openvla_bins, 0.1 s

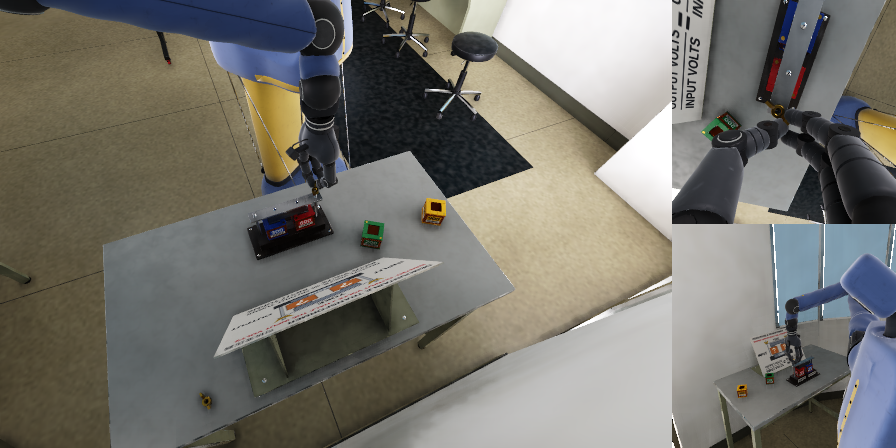R -44 -111 801, -5 54 84, -61 -69 40, 0, tips 0 -5 176, 15 10 178, -15 6 176. Base. Camera 783, 3 -54 -84

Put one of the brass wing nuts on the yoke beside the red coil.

128 129 129 128 128 128 0 128 128 128 128 128 128 128 128 128 128 128 128
